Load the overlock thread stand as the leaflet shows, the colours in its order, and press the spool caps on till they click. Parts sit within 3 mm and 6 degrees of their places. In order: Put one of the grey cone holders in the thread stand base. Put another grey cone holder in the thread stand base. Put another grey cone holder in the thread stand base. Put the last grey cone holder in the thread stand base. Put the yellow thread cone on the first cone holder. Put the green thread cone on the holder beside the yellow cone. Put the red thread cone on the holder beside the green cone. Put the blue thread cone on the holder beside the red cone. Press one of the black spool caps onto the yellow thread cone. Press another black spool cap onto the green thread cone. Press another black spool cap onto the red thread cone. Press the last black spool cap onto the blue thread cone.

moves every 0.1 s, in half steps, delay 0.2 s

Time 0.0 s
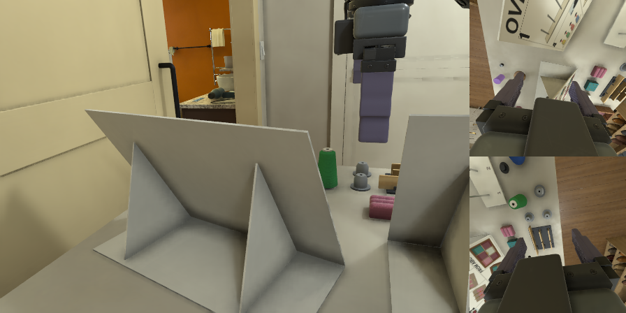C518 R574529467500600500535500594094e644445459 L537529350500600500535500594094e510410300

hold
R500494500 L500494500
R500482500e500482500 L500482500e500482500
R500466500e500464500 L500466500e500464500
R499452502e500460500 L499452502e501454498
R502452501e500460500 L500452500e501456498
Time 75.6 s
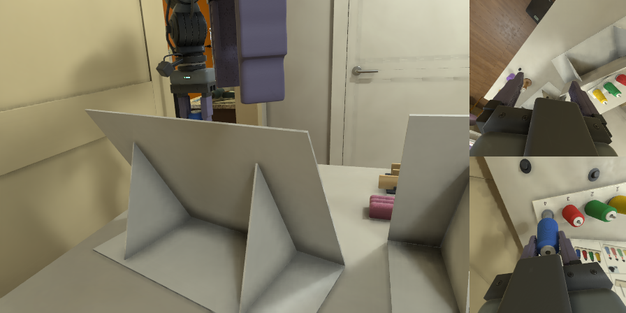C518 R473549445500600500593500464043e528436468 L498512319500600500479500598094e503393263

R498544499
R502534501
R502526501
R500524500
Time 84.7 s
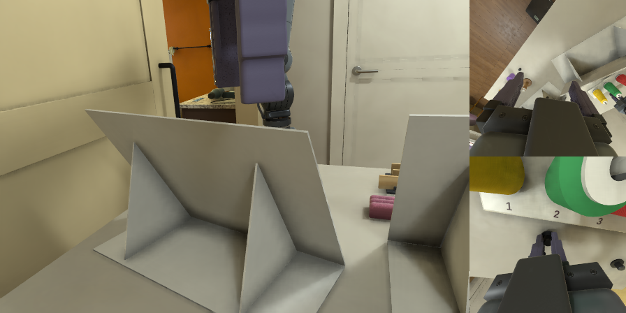C518 R520586453500600500400500502017e533442468 L498512319500600500479500598094e502393263

R515410450498516499500
R520420432498522499500
R522430420500526500500
R525442415500528500500e514484502
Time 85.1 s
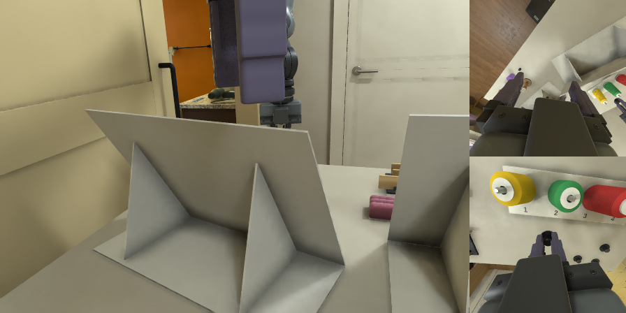C518 R522566446500600500401500510017e539427471 L498512319500600500479500598094e502393263

R523458419500528500500e508500501
R517482438498522499500
R512502462498514499500
R506506481
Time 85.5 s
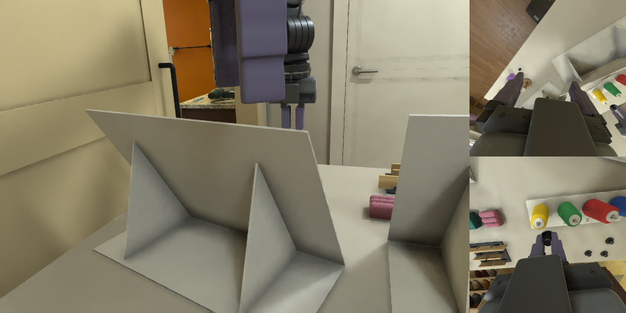C518 R527553429500600500405500530017e542422472 L498512319500600500479500598094e502393263

hold
hold
hold
R499506502
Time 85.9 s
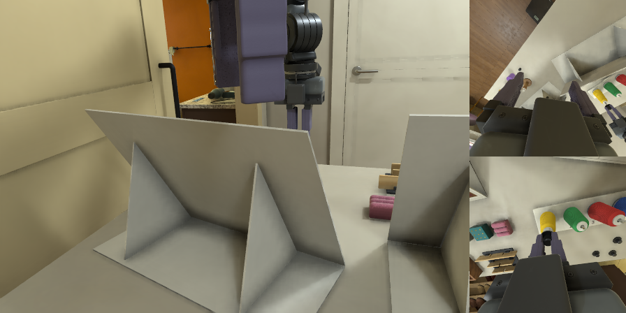C518 R529553423500600500407500536017e540424471 L498512319500600500479500598094e502393263

R499512502
R500514500
R499516502
R499518502
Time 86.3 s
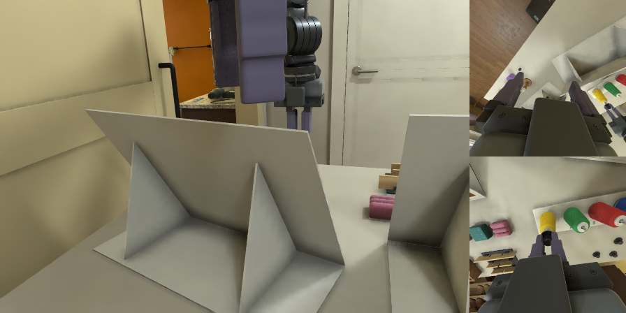C518 R528555424500600500407500536017e540425471 L498512319500600500479500598094e502393263

R501518498
R500516500
R499516502
R500516500
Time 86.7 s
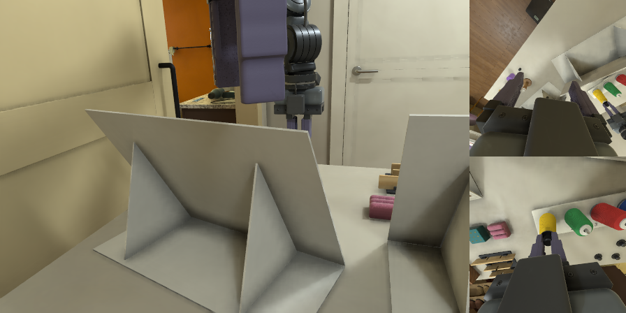C518 R528559424500600500407500536017e538428471 L498512319500600500479500598094e502393263

R500518500
hold
hold
R500506500
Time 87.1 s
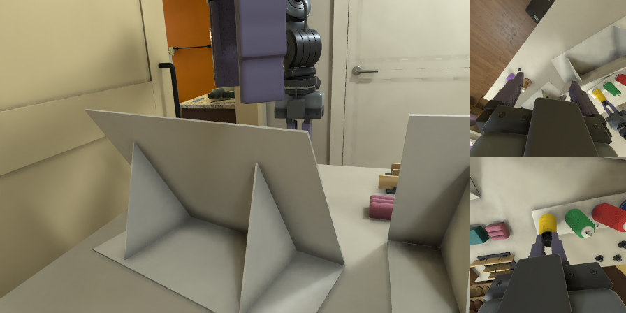C518 R529561424500600499407500536018e537430471 L498512320500600500479500598094e502393263

R500500500
R500498500
hold
hold
R500498500500500500529
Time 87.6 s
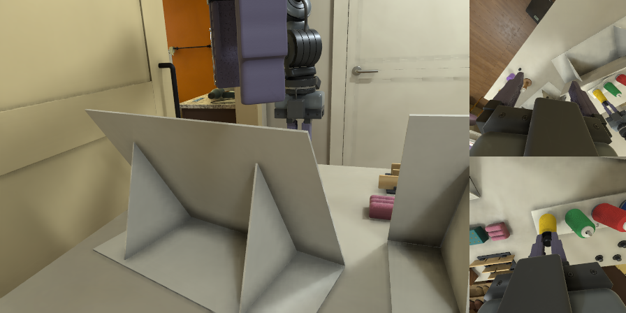C518 R529561424500600500407500536017e537430471 L498512319500600500479500598094e502393263

hold
hold
hold
hold
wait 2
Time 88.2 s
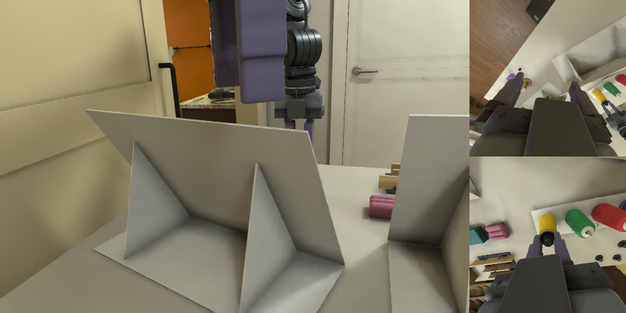C518 R529561424500600500407500536034e537430471 L498511319500600500479500598094e502393263

hold
R499498502
R499486502
R497472507
R488468530
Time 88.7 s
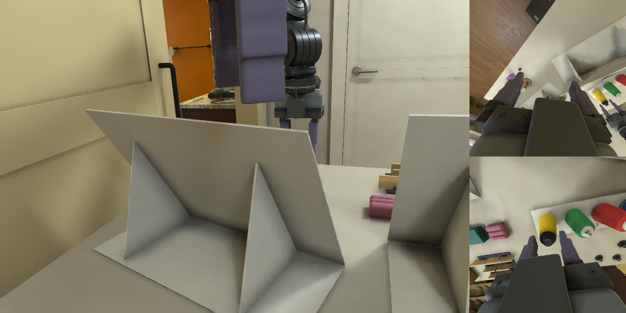C518 R528560424500600500407500536046e537430471 L498512319500600500479500598094e502393263

R476476557
R472502577
R469526585
R466534586
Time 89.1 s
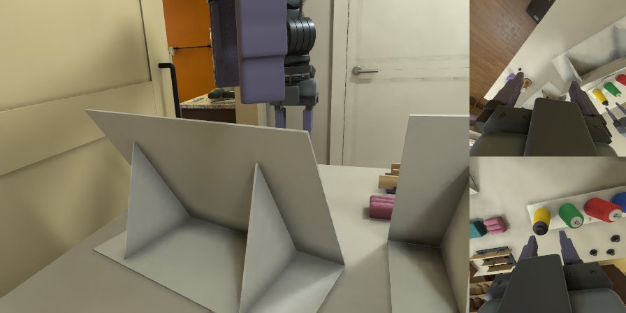C518 R527555428500600500407500536046e541422472 L498512319500600500479500598094e502393263

R466534587
R467536590
R467536590
R467536588
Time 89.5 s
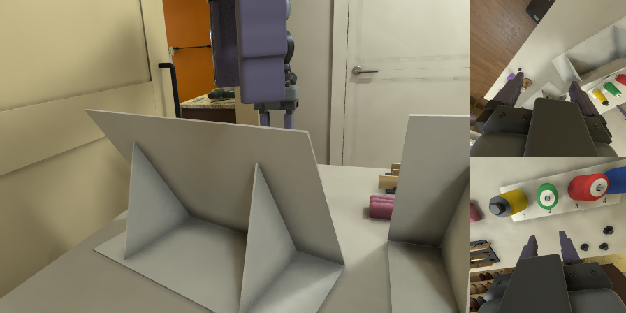C518 R519560447500600500407500536046e541422472 L498512319500600500479500598094e502393263

R466536587
R466536587
R466534587
R470532583
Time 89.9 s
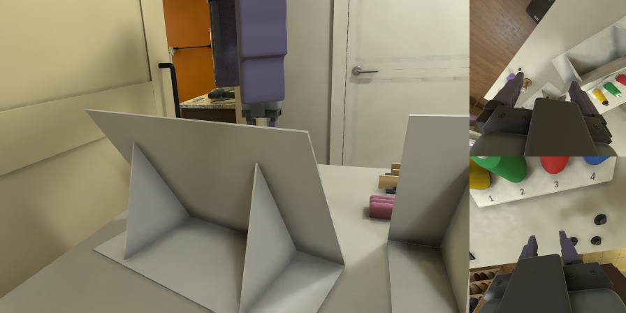C518 R512568467500600499407500536046e537429471 L498512319500600500479500598094e502393263

R471530575
R479522556
R487514536
R494508519
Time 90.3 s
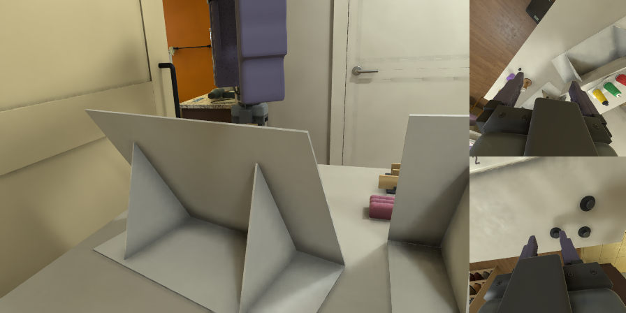C518 R504576487500600499407500536046e533439469 L498512319500600500479500598094e502393263

hold
hold
hold
R500512500
